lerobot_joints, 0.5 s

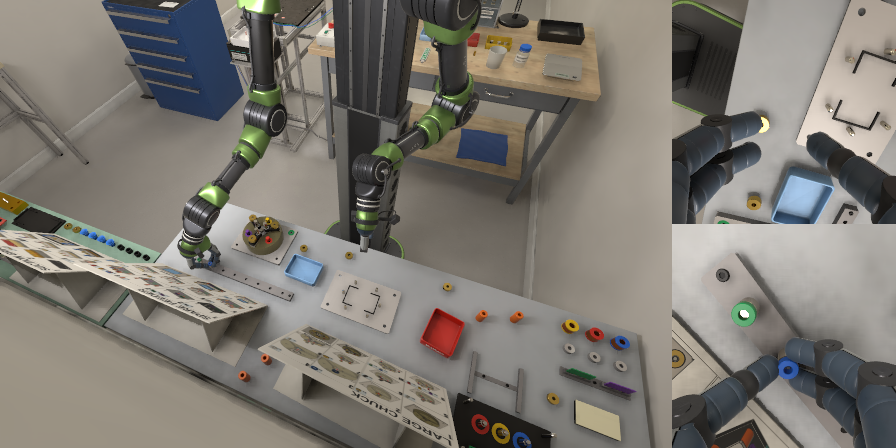R joints 1 7 72 -20 -43 -149, 556 -252 884, -1 0 -100, -93 37 1, 4, tips 0 -11 145, 12 10 146, -12 10 147. L joints -17 -34 129 -25 -63 -138, 303 199 1013, -1 0 -100, 94 34 -1, 30, tips 0 24 145, 12 -23 146, -12 -22 147. Torso joints 838. Base. Camera 762 405 1808, -48 -32 -81, -50 86 -4
{"right_j1.pos": 0.8, "right_j2.pos": 6.9, "right_j3.pos": 71.8, "right_j4.pos": -19.6, "right_j5.pos": -42.9, "right_j6.pos": -148.7, "right_grip.pos": 3, "right_thumb_x.pos": 0.0, "right_thumb_y.pos": -11.3, "right_thumb_z.pos": 145.1, "right_index_x.pos": 11.5, "right_index_y.pos": 9.5, "right_index_z.pos": 146.1, "right_middle_x.pos": -11.5, "right_middle_y.pos": 9.9, "right_middle_z.pos": 146.7, "left_j1.pos": -16.6, "left_j2.pos": -34.2, "left_j3.pos": 128.6, "left_j4.pos": -25.4, "left_j5.pos": -63.4, "left_j6.pos": -138.4, "left_grip.pos": 23, "left_thumb_x.pos": 0.0, "left_thumb_y.pos": 24.0, "left_thumb_z.pos": 145.4, "left_index_x.pos": 11.5, "left_index_y.pos": -23.0, "left_index_z.pos": 146.4, "left_middle_x.pos": -11.5, "left_middle_y.pos": -22.4, "left_middle_z.pos": 146.6, "t1.pos": 838.2, "forward.pos": 0.0, "left.pos": 0.0, "turn_left.pos": 0.0}

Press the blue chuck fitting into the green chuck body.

{"right_j1.pos": 0.9, "right_j2.pos": 6.3, "right_j3.pos": 75.1, "right_j4.pos": -18.7, "right_j5.pos": -45.4, "right_j6.pos": -150.0, "right_grip.pos": 0, "right_thumb_x.pos": 0.0, "right_thumb_y.pos": -8.1, "right_thumb_z.pos": 143.6, "right_index_x.pos": 11.5, "right_index_y.pos": 7.4, "right_index_z.pos": 145.2, "right_middle_x.pos": -11.5, "right_middle_y.pos": 6.3, "right_middle_z.pos": 145.5, "left_j1.pos": -16.6, "left_j2.pos": -34.2, "left_j3.pos": 128.6, "left_j4.pos": -25.4, "left_j5.pos": -63.4, "left_j6.pos": -138.4, "left_grip.pos": 24, "left_thumb_x.pos": 0.0, "left_thumb_y.pos": 24.4, "left_thumb_z.pos": 145.3, "left_index_x.pos": 11.5, "left_index_y.pos": -23.2, "left_index_z.pos": 146.4, "left_middle_x.pos": -11.5, "left_middle_y.pos": -22.7, "left_middle_z.pos": 146.6, "t1.pos": 838.2, "forward.pos": 0.0, "left.pos": 0.1, "turn_left.pos": 0.0}
